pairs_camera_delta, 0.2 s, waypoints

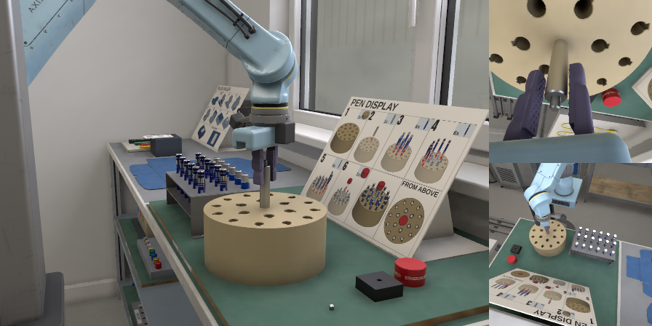R 43 20 816, 0 98 20, 63 -16 76, 26. Camera 350, 0 -98 -20

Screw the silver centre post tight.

position x=-6 y=-1 z=+3 rotation rx=-0.1 ry=-34.6 rz=-7.1
